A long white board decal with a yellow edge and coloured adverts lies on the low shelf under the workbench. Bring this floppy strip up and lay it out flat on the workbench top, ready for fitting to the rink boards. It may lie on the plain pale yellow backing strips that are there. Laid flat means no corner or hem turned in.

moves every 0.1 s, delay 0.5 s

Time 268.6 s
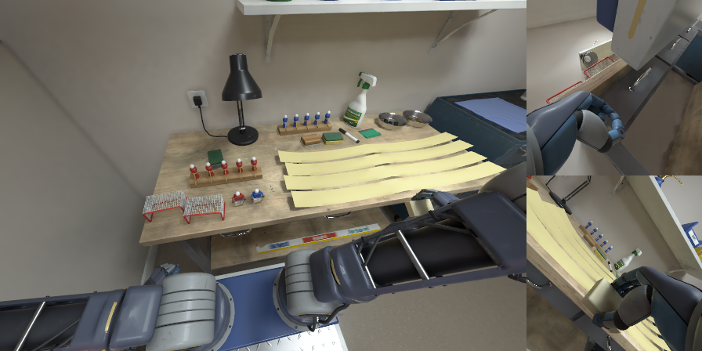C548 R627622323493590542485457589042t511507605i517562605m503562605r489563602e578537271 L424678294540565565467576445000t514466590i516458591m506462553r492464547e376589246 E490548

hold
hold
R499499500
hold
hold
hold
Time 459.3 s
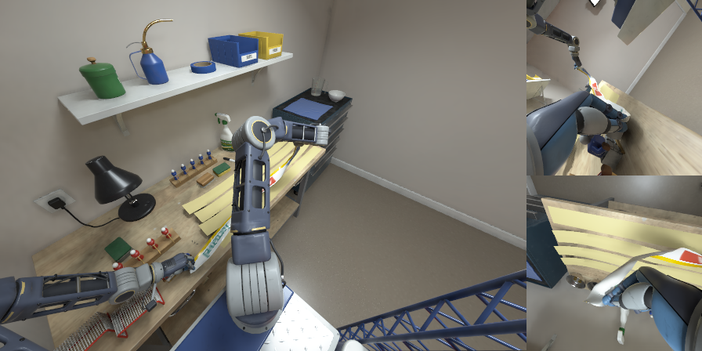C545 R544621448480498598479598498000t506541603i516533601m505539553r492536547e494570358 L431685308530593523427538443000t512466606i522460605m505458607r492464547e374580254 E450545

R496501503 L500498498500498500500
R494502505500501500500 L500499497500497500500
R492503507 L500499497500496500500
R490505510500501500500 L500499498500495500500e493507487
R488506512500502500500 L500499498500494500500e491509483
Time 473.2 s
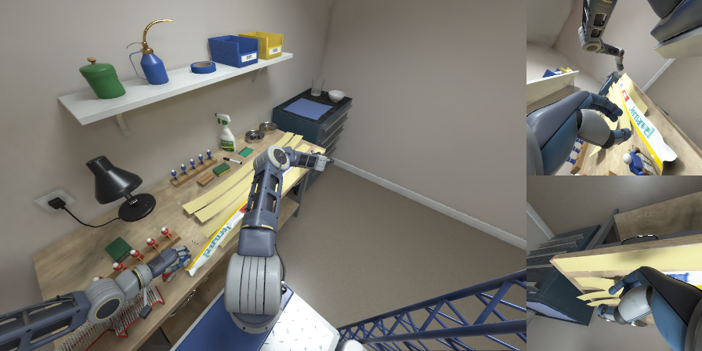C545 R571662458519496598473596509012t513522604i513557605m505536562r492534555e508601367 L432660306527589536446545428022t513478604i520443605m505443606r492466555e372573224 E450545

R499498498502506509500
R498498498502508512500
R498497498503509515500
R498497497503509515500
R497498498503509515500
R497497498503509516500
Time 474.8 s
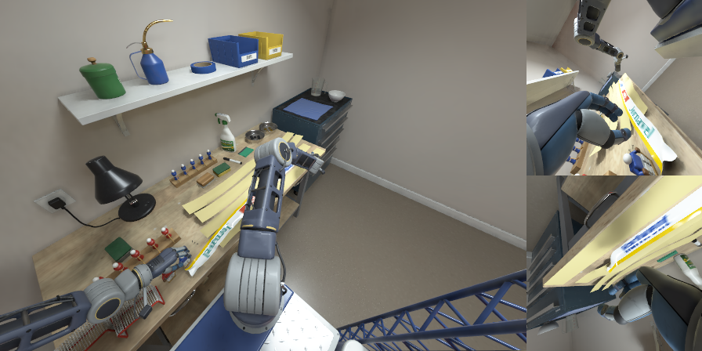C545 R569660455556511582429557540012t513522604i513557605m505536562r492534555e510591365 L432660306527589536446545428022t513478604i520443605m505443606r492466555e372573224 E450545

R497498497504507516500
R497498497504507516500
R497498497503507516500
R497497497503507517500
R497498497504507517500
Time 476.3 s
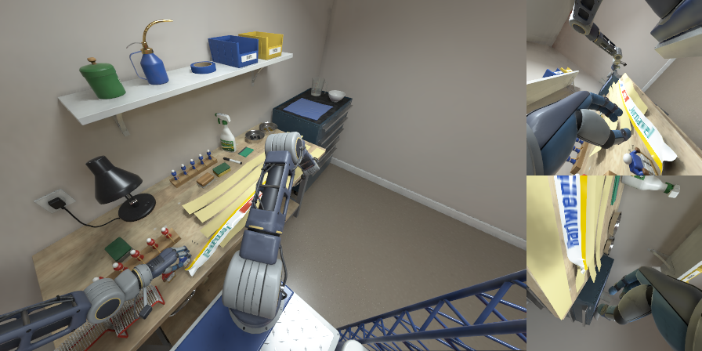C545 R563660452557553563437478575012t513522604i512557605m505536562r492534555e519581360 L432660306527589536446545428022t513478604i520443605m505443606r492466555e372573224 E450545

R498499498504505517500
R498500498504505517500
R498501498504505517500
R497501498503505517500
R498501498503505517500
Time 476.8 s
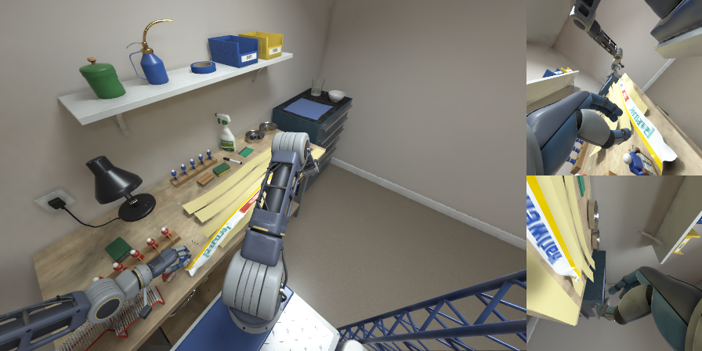C545 R561660451544565562456456578012t513522604i512557605m505536562r492534555e523579358 L432660306527589536446545428022t513478604i520443605m505443606r492466555e372573224 E450545

R497500498504505517500
R498501498504506517500
R498501498504505516500
R499501498503504514500
R498501499503504512500
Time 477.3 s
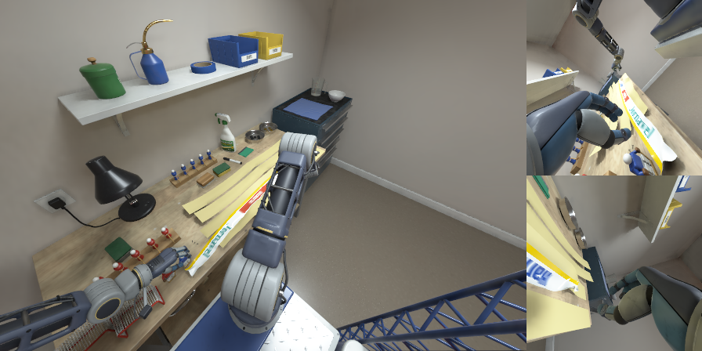C545 R559661451528573562480441578012t513522604i513557605m505536562r492534555e528579356 L432660306527589536446545428022t513478604i520443605m505443606r492466555e372573224 E450545

R499500499502503509500
R500500499502502507500
R500499499
hold
hold
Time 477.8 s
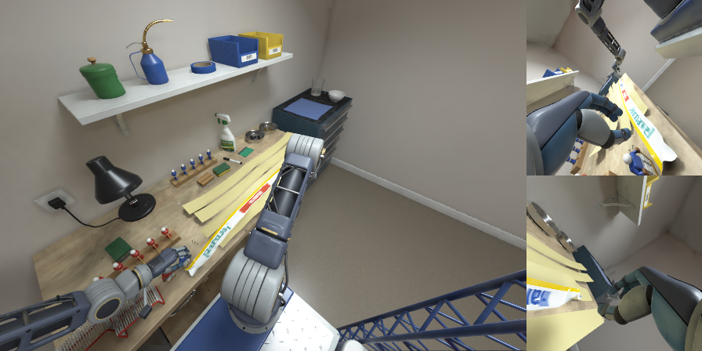C545 R557662450512575566506434574012t513522604i512557605m505536562r492534555e532581355 L432660306527589536446545428022t513478604i520443605m505443606r492466555e372573224 E450545

Lt504511501i499497500m499497500r500500502
Lt503513502r500500503
Lt503513501i499497500m499497500r499500503
Lt503513500i499497500m499497500r499500503
Lt503513499i499497500r499500503
Lt503513499i499498500
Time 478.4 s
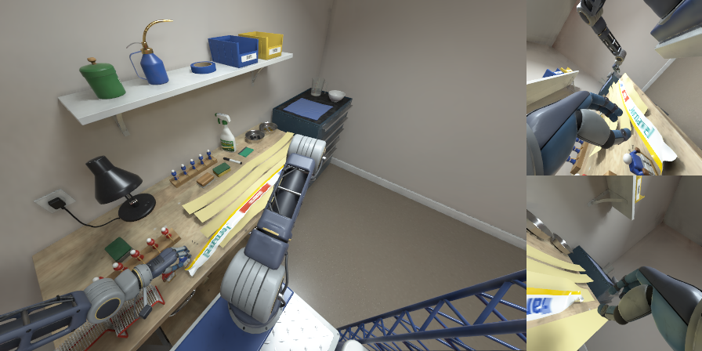C545 R557662450510574566510433574012t513522604i513557605m505536562r492534555e533581354 L432660306527589536446545428028t515483605i520442605m505441606r492466556e372573224 E450545

Lt503513498r500499503
Lt503512497r500499503
Lt503513496r500499503
Lt503511496r500499503
Lt503509496r500499503
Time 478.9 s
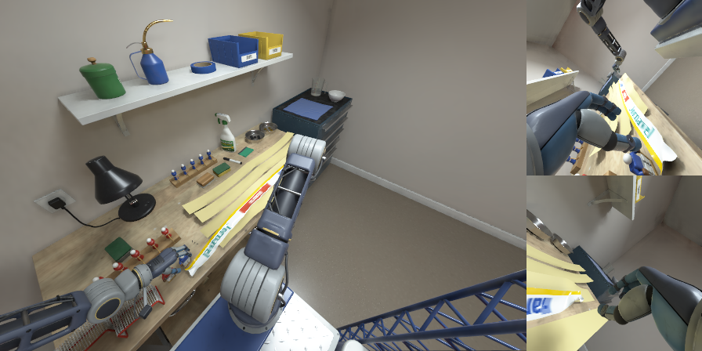C545 R557662450510574566510433574012t513522604i513557605m505536562r492534555e533581354 L432660306527589536446545428050t519501605i518438605m504438606r491466561e372573224 E450545

Lt505507497r500499503
L500501499t504505497r500499503
L502507501499499501500t503505497r500499503
L503514503497499503500t504505497r500499503
L505524504494498504500t504503498r500498503
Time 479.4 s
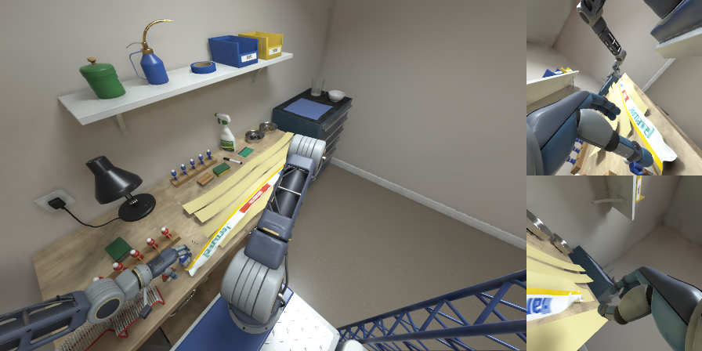C545 R557662450510574566510433574012t513522604i512557605m505536562r492534555e533581354 L432660306527589536446545428068t523518600i518438605m503438606r491465565e372573224 E450545

L506530505493498505500t505502498r500498503
L505527505493498506500t505503497r500498503
L503519503495498505500t505503497r500498503
L502509501r500498503
Lr500498503
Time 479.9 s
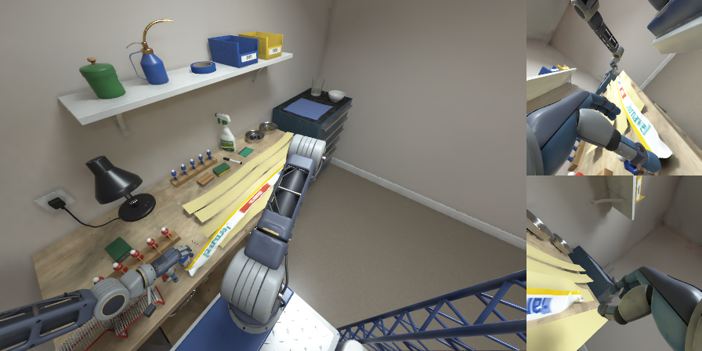C545 R557662450510574566510433574012t513522604i512557605m505536562r492534555e533581354 L434669308523592531446538425071t531521598i518438605m503438606r491463570e372574233 E450545

Lt503499500r499498503
Lt503499500r499498503
Lt503499500r499498503
Lt504500499r499498503
L501502499t515500494r499495506
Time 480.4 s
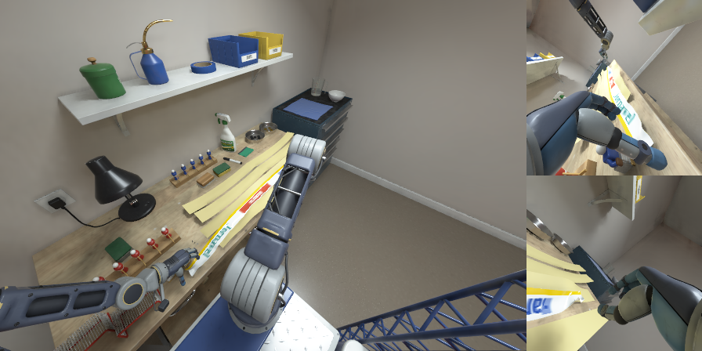C545 R557662450510574566510433574012t513522604i513557605m505536562r492534555e533581354 L434676309517595526446531422074t536524595i518438605m503438606r491460574e376573248 E450545

L501506500502500498500t515501493r499495506
L500506500503500498500t515501493r500496505
Lt513499493r501497505
Lt513499492r501497504
Lt513502489r501498504
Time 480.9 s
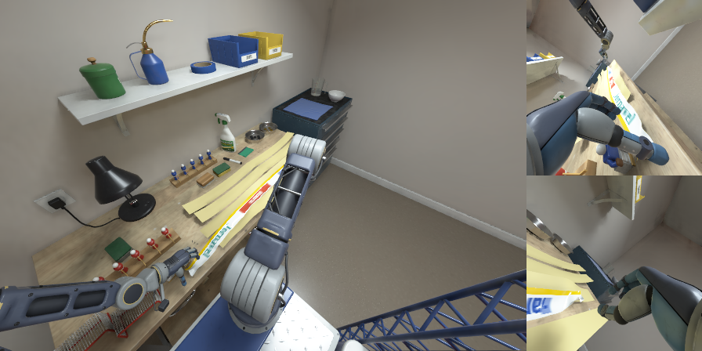C545 R557662450510574566510433574012t513522604i513557605m505536562r492534555e533581354 L434676309517595526446531422072t544522594i518438605m503438606r489457580e376573249 E450545

Lt513500489r500498504
Lt486492513r500504502
Lt486484514r500497504
Lt486477515r500496504
Lt482469513r500494504
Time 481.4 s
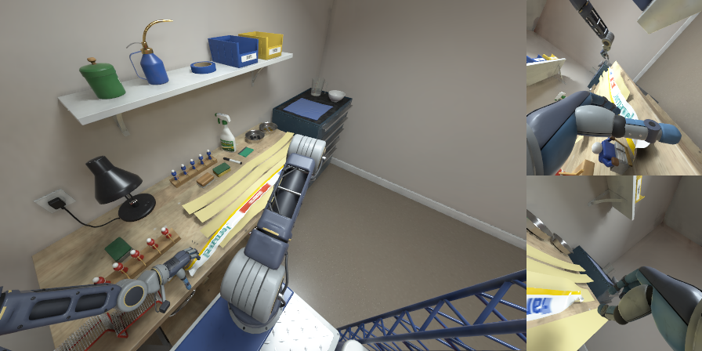C545 R557662450510574566510433574012t513522604i513557605m505536562r492534555e533581354 L434678309519594528447534422068t567518583i518438605m503438606r490451588e373576248 E450545

Lt474463510r500496504
Lt474462503r500497503
Lt481463493r500497503
Lt487465484r500496503
Lt491473482r500496503
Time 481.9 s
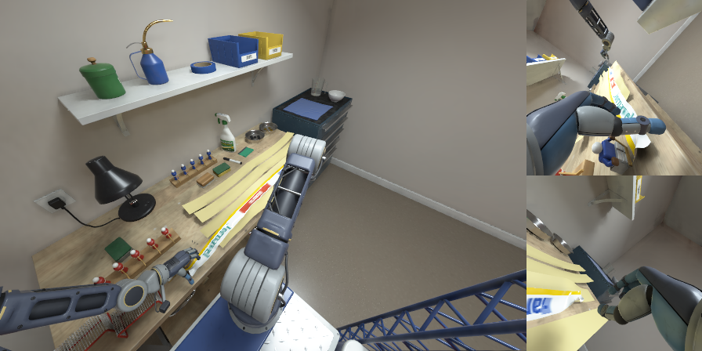C545 R557662450510574566510433574012t513522604i513557605m505536562r492534555e533581354 L434678309519594528447534422045t555495598i518438605m503438606r490447594e373576248 E450545

Lt495481481r500496503
Lt499488482r500496503
hold
hold
L503506503498499501500
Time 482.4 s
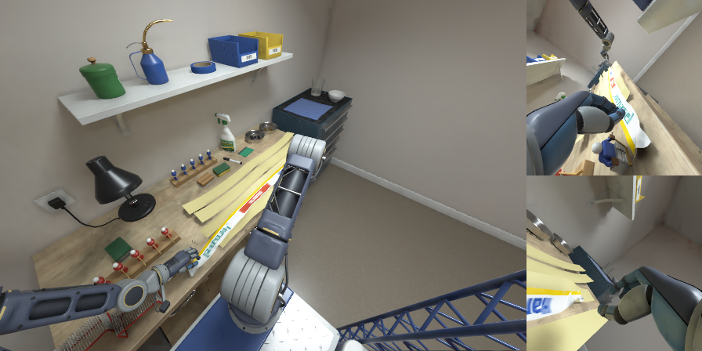C545 R557662450510574566510433574012t513522604i512557605m505536562r492534555e533581354 L434678309519594528447534422000t523442592i518437606m503438606r490442599e374576248 E450545

L505513507495498503500t501494493
L505516507494498504500t500494491
L503516503495498504500t502495491
L502515500497499503500t503495493
L500512499t503496495
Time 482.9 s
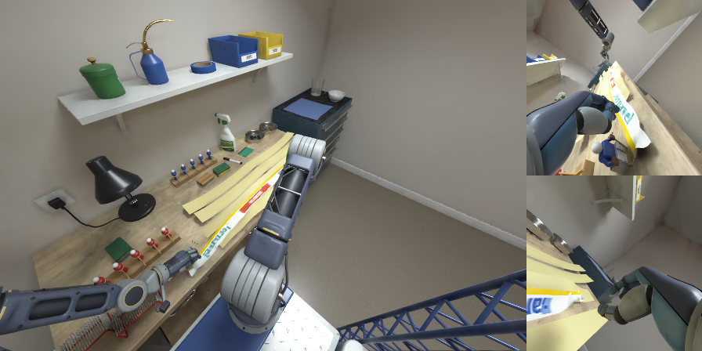C545 R557662450510574566510433574012t513522604i513557605m505536562r492534555e533581354 L435679310518595527447533422000t521436583i518433606m503438606r490437602e374577250 E450545

L499508497t502496495
L498505495t502497494
L497502493t502497494
L495500491t502498495
L494499488t503498497
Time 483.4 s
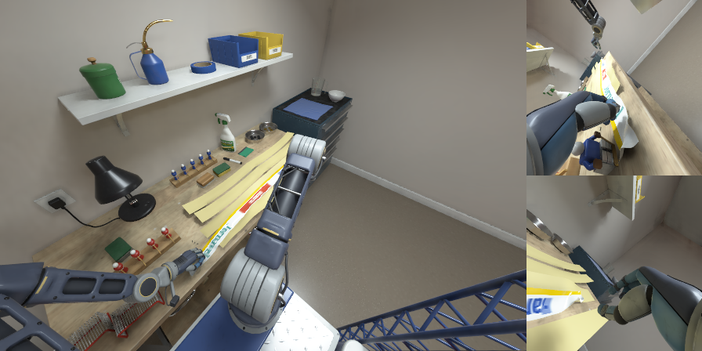C545 R557662450510574566510433574012t513522604i512557605m505536562r492534555e533581354 L436687312513597520447524418000t528434579i518434606m503438606r490437602e378578262 E450545

L494499487t503499498
L494500487t503499498
L493500487t503499498
L493499487t503499498
L494499488t503499498
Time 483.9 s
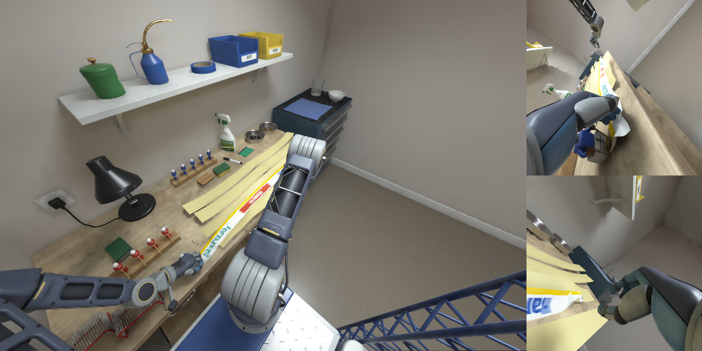C545 R557662450510574566510433574012t513522604i512557605m505536562r492534555e533581354 L433689308513597520447524418000t532431573i518437606m503438606r490437602e376580259 E450545

L495500489t503499497
L495500490t503499497
L496500493t503499497
Lt503499497
Lt503499497
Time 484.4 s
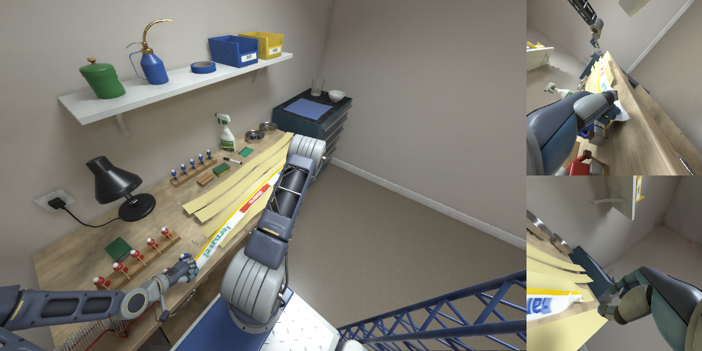C545 R557662450510574566510433574012t513522604i513557605m505536562r492534555e533581354 L430689302513597521447524418000t537430570i518438605m503434606r490437602e373580251 E450545

hold
hold
L500497498
L501493499t500500501
L504485503
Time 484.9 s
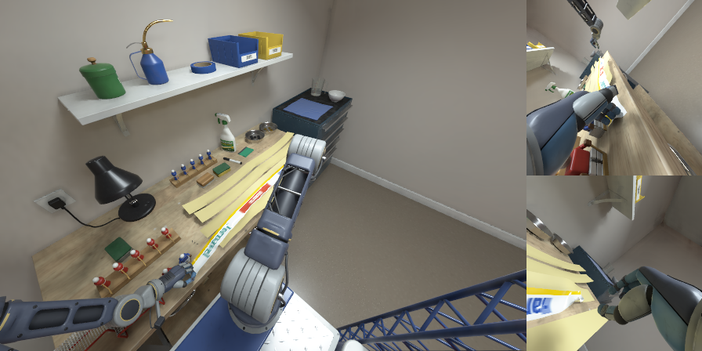C545 R557662450510574566510433574012t513522604i513557605m505536562r492534555e533581354 L428689299513597520447524418000t542427565i518438605m503435606r490437602e372580248 E450545

L507480508500500499500
L511479515502501498500
L513483521505502497500
L513488522506502496500t499500500
L511493519506502496500
L506497511
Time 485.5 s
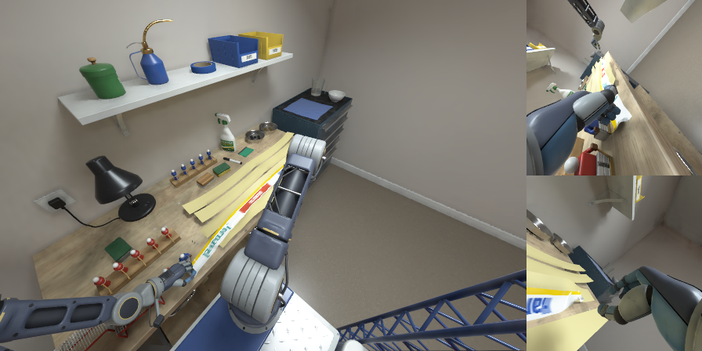C545 R557662450510574566510433574012t513522604i513557605m505536562r492534555e533581354 L430684301513597520447524418000t543427565i518438605m503438606r490437602e374575248 E450545

L502499503
hold
L501499499
L502501501
L508509510500498500500
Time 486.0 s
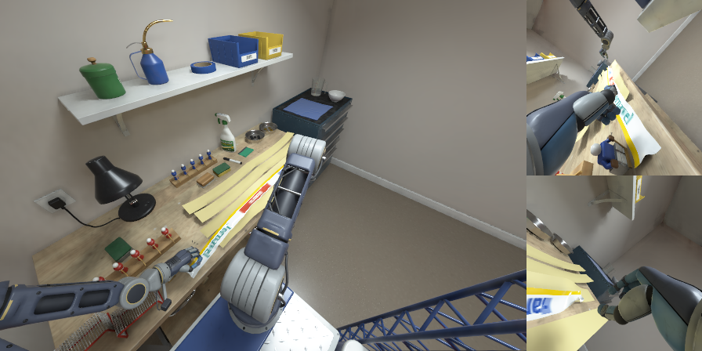C545 R557662450510574566510433574012t513522604i512557605m505536562r492534555e533581354 L435678311519594527446533422000t542427565i518438605m503438606r490437602e374576251 E450545

L514517518501496500500
L513520516501497500500
L508518510502497499500
L506514508502497499500
L507510509502498499500
L509505510502499499500
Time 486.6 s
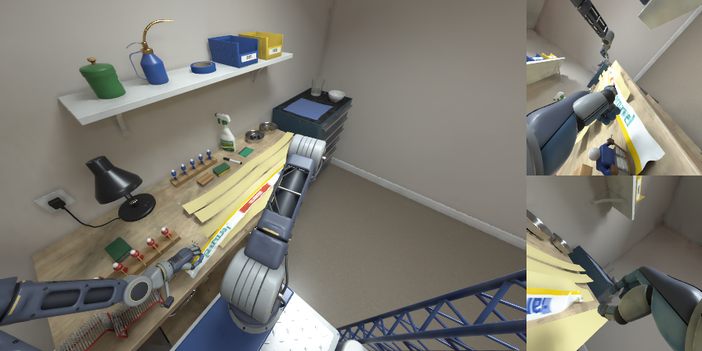C545 R557662450510574566510433574012t513522604i513557605m505536562r492534555e533581354 L438681314519594528448534422000t542427565i518438605m503438606r490437602e376580259 E450545

L509502512
L510500514
L511499517501499500500
L512499519
L514499521
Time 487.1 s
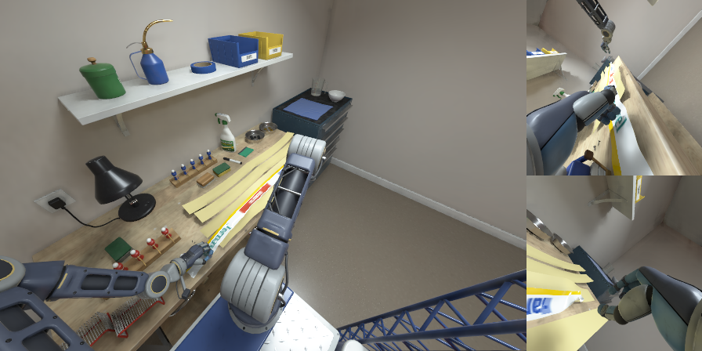C545 R557662450510574566510433574012t513522604i513557605m505536562r492534555e533581354 L442689321519593532452537420000t542427565i518438605m503438606r490437602e377589268 E450545

L515499523501499499500
L516499524
L516499526501499500500
L517499527501499500500
L518500527501499499500
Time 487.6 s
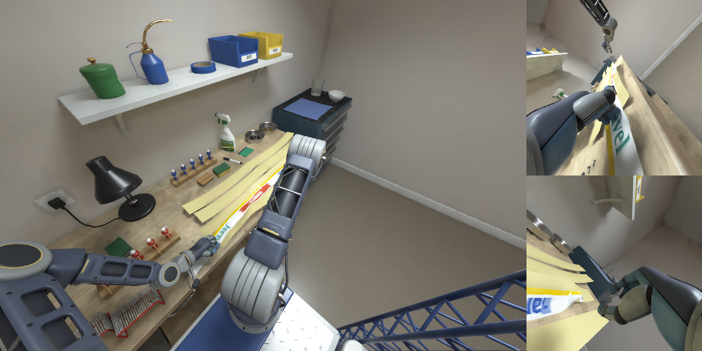C545 R557662450510574566510433574012t513522604i512557605m505536562r492534555e533581354 L448690330519592533453538420000t542427565i518438605m503438606r490437602e382591277 E450545

L518500527501499499500
L518499527502499500500e514508516
L519499527502499500500e515508516
L519499527e518506517
L519499527501499499500e520505517
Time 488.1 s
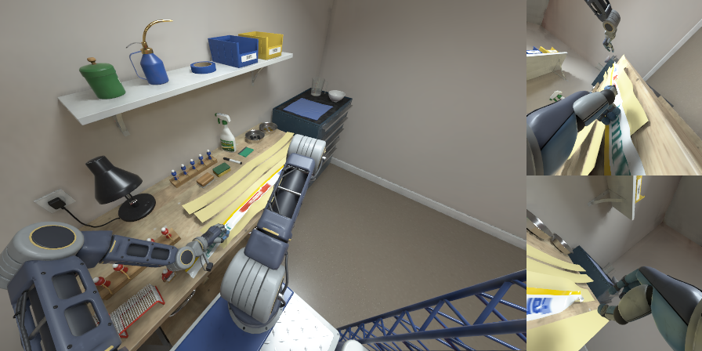C545 R557662450510574566510433574012t513522604i512557605m505536562r492534555e533581354 L456690345520592535455540420000t542427565i518438605m503438605r490437602e391593288 E450545

L518500526501499499500
L518499526
L519498526502499500500
L520499526
L520499526501499499500
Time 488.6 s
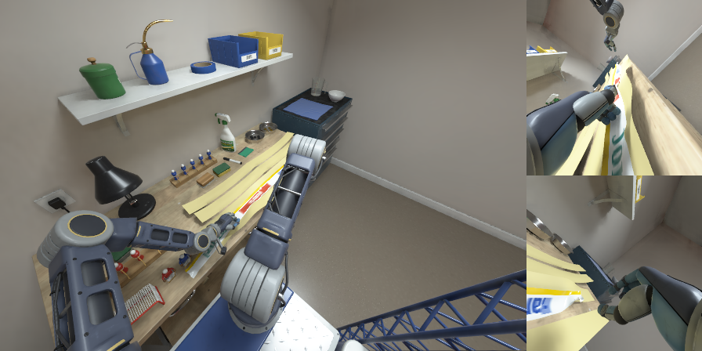C545 R557662450510574566510433574012t513522604i512557605m505536562r492534555e533581354 L466690360520591537457542420000t542427565i518438605m503438605r490437602e400596297 E450545

L520499525501499499500
L520499525
L519499525502499500500
L519499525
L520499525501499499500
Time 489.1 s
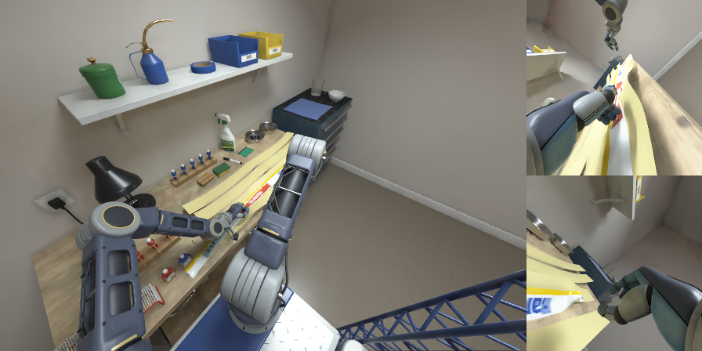C545 R557662450510574566510433574012t513522604i512557605m505536562r492534555e533581354 L476690375520590539458544420000t542427565i518438605m503438605r490437602e411600305 E450545

L520498526502499499500
L520499525
L520499525501499500500
L520499525501498500500
L520500524502499499500
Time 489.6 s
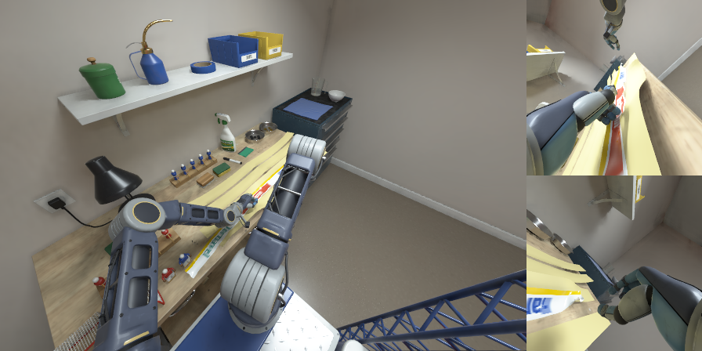C545 R557662450510574566510433574012t513522604i512557605m505536562r492534555e533581354 L486690389520589541460546421000t542427565i518438605m503438605r490437602e423604311 E450545

L520499524502499499500
L518499522
L516498519501499500500
L513498516
L511499512
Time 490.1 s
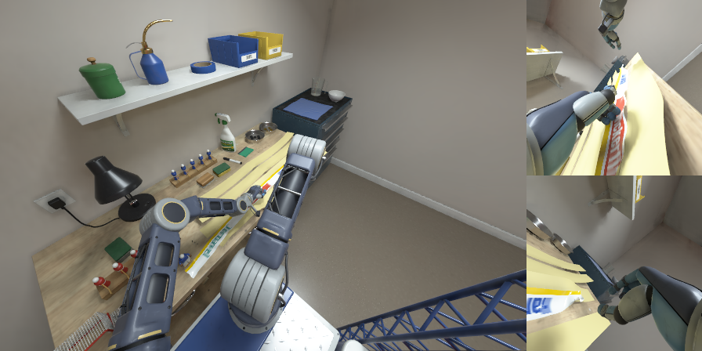C545 R557662450510574566510433574012t513522604i513557605m505536562r492534555e533581354 L497690404520588543462547421000t542427565i518438605m503438605r490437602e437611315 E450545

L508499508501500500500
L505498505
L503494502
L501488500
L498480496
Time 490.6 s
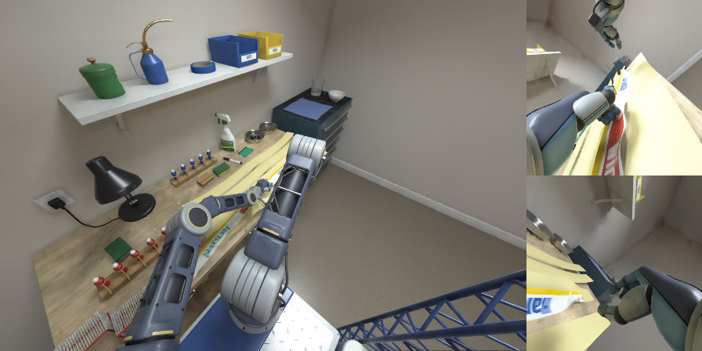C545 R557662450510574566510433574012t513522604i512557605m505536562r492534555e533581354 L506690415521587544463549421000t542427565i518438605m503438605r490437602e450619316 E450545

Re500500500 L496475492e489474500
L497481494
hold
hold
hold
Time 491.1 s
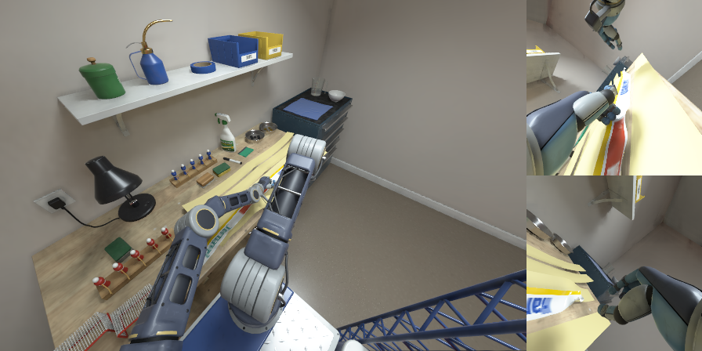C545 R557662450510574566510433574012t513522604i513557605m505536562r492534555e533581354 L508687417521587545463549421000t542427565i518438605m503438605r490437602e451616316 E450545

L496494494
L492488489
L487482484
L483478479500501500500
L477473473500502500500
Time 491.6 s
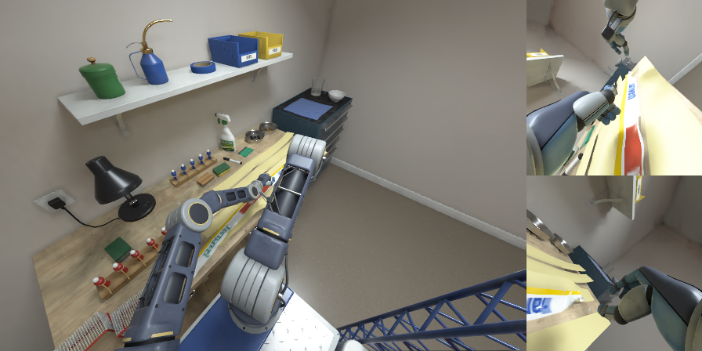C545 R557662450510574566510433574012t513522604i513557605m505536562r492534555e533581354 L507682416521587545463549421000t542427565i518438605m503438605r490437602e449611316 E450545

L472471468500502500500
L468474465500502500500
L466479463500503500500
L465483461500503500500
L464486461500503500500e454484474
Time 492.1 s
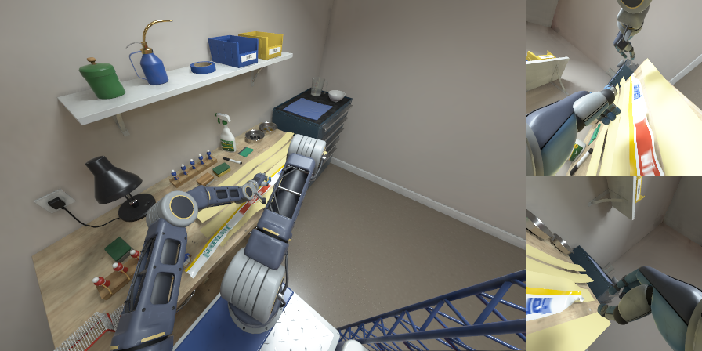C545 R557662450510574566510433574012t513522604i512557605m505536562r492534555e533581354 L497671405521587545462550422000t542427565i518438605m503438605r490437602e437597314 E450545

L463488461500503500500
L462489462500503500500
L462491462499504500500
L462492462499504500500
L462492461500503499500
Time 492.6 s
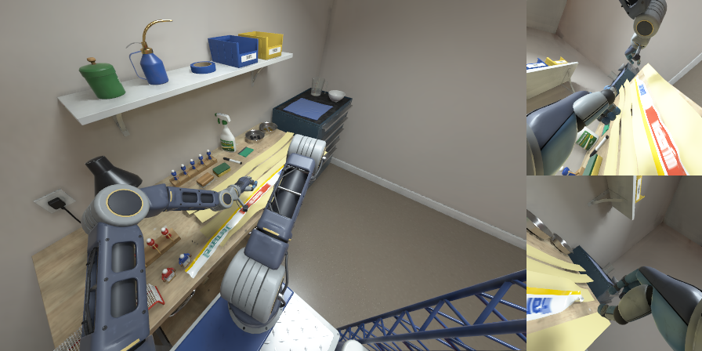C545 R557662450510574566510433574012t513522604i513557605m505536562r492534555e533581354 L481662387523587544459550424000t542427565i518438605m503438605r490437602e415582302 E450545

L462493461500503500500
R498498497 L462494461500503500500
R496497496499500501500 L463495460500503500500
R493496495 L464495459500503499500
R490495493499500501500 L465496459500503500500
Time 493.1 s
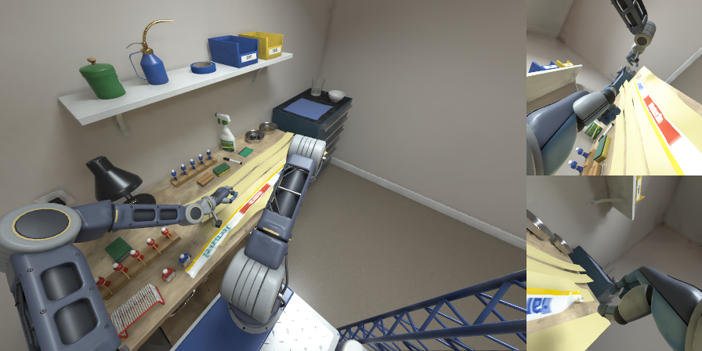C545 R557663450510574566510433574012t513522604i512557605m505536562r492534555e533581354 L460657367526587543455550426000t542427565i518438605m503438605r490437602e392578283 E450545

R488495491498500501500 L465496458500502500500
R486495490498500501500 L466496458501501499500
R485494489498499501500 L466497458
R485494489498499501500 L465497458501501499500
R485493490498500501500 L465497457e496556422
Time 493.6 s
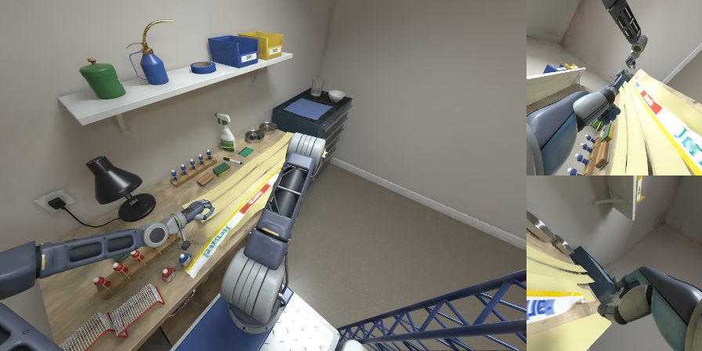C545 R554662448509575565511434574012t513522604i513557605m505536562r492534555e532578354 L440655345528587542451550429000t542427565i518438605m503438605r490437602e373583254 E450545

R485494490498500502500 L465497458501500499500
R486494490497500502500 L467497458501501499500
R486494490 L466498458
R485494490498499501500 L466498457500501499500
R485494490498499501500 L466499457501500499500
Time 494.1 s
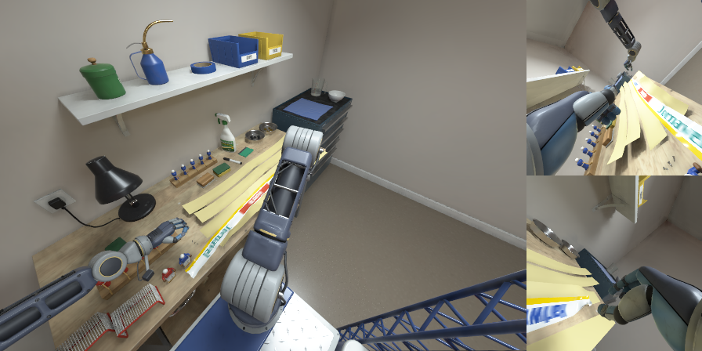C545 R546659443507578562511437577012t513522604i513557605m505536562r492534555e528571352 L422653323529586543451552430000t542427565i518438605m503438605r490437602e364606214 E450545

R485495490498500502500 L467500457502498499500
R485494490498500502500 L469500456502495498500e532523458
R485494490497500501500 L471500454503493498500
R485494490498500501500 L475501452503492498500
R485494490498499501500 L478502450503492498500e539502462
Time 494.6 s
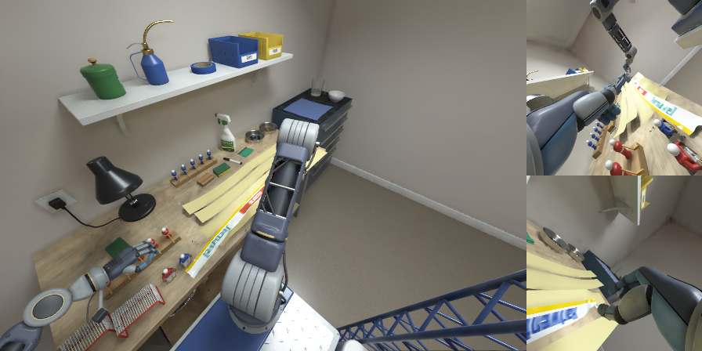C545 R538657438504581559512441580012t513522604i513557605m505536562r492534555e524565350 L403653301531584544451554432000t542427565i518438605m503438605r490437602e375627183 E450545

R485494490498499502500 L480502449503492498500e540497464
R485494490498500502500 L483502448504492498500e541493467
R486495490498500501500 L486503448504492498500e543496470
R486495490498500501500 L489504447504491498500e545496473
R486494490497500501500 L494504446504489498500e549495475
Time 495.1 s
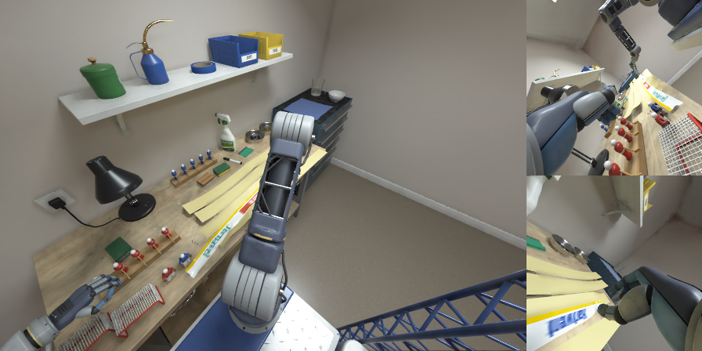C545 R529654433502583556513444582012t513522604i513557605m505536562r492534555e519559347 L388653276528580553462560429000t542427565i518438605m503438605r490437602e395635160 E450545

R487495491498499501500 L499506446504486499500e555490476
R490495493499499501500 L505508450504485499500e555483479
R494497495499500501500 L508507462504489499500e533453484
R497498497 L508506474503492500500e511436491
L506506479501493500500e502441498
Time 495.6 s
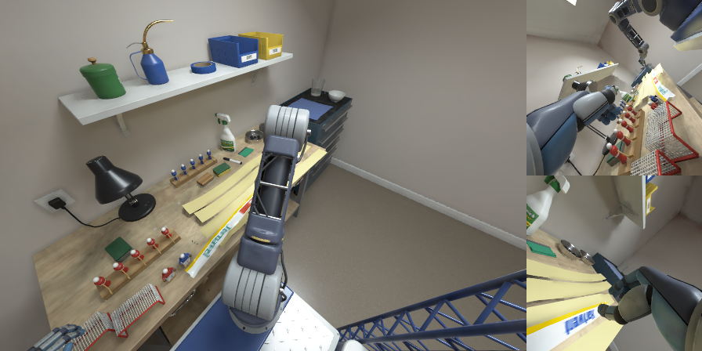C545 R521651428500585552514448584012t513522604i513557605m505536562r492534555e514553344 L381655248520575563477566429000t542427565i518438605m503438605r490437602e420633145 E450545

R499499499 L507506480501493500500e503453501
R499499498 L508505480502493500500e503461503
L511507476502492500500e503463505
L514509472502491500500e503465506
R501499500 L514508475502491500500e504473505
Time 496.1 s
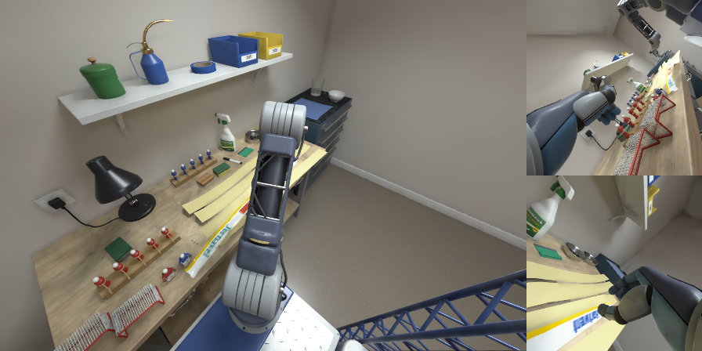C545 R517650426499586551515450585012t513522604i513557605m505536562r492534555e512551343 L383658230508571570492571430000t542427565i518438605m503438605r490437602e435610138 E450545

L512506482502493500500e502484504
L507503490e501493502
L503501496e501499500
L501500499
hold
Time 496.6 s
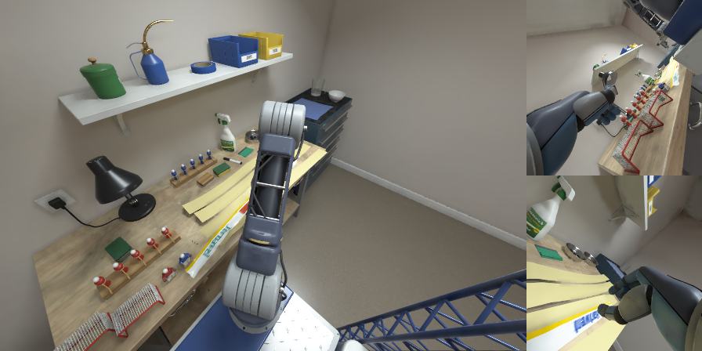C545 R517650425499586551515450585012t513522604i513557605m505536562r492534555e512551342 L389662217496568573503573432000t542427565i518438605m503438605r490437602e438591140 E450545

hold
hold
L501500500
R501500500 L501500501
hold
hold
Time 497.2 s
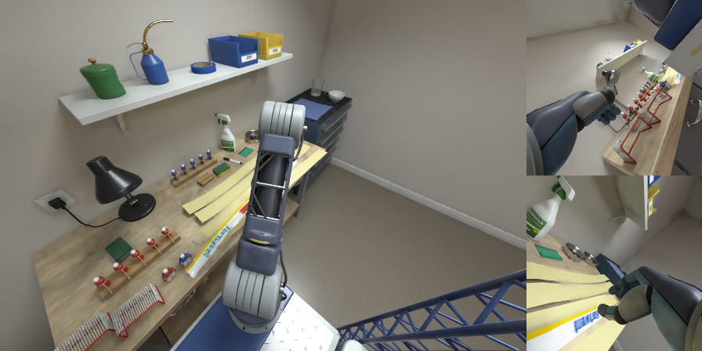C545 R517650426499586551515450585012t513522604i513557605m505536562r492534555e512551342 L390664215494567574505574433000t542427565i518438605m503438605r490437602e438590140 E450545

hold
R501501499 L501501499
R501506499e502506499 L501506499e499505501
R501513499e501513498 L501513499e499513501
R500520500e500520499 L501520500e500520500
R500524500e500524502 L501524500e500525499
R500526499e501524503 L500526500e499526499
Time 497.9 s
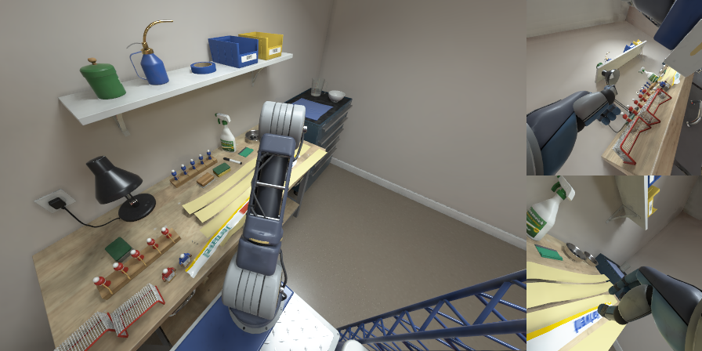C545 R517650426499586551515450585012t513522604i513557605m505536562r492534555e512552343 L390664215495567574505574433000t542427565i518438605m503438605r490437602e438590140 E450545

R500522499e500522501 L500523499e499523500
R501521500e500521500 L501521499e500521500
R501521500e500521500 L501520499e500521500
R501520499e500520499 L501520500e500521500
R501520499e500520499 L500520500e500521500
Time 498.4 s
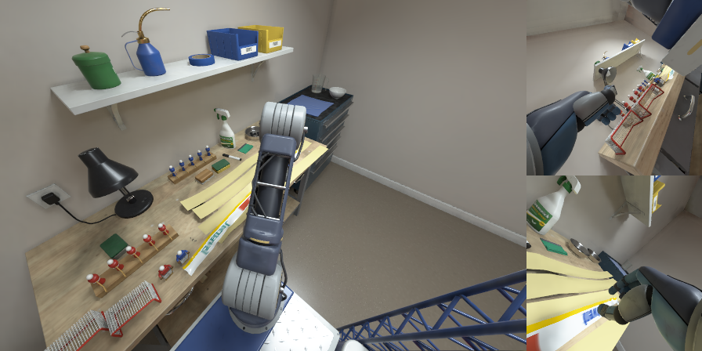C545 R517657421500586551516450585012t513522604i512557605m505536562r492534555e511558339 L386670213496567574504574433000t542427565i518438605m503438605r490437602e432596137 E450545

R501519500e500520499 L500519500e500520500
R500515500e499517497 L501515499e501516501
R500508499e499510496 L501508499e502509501
hold
hold
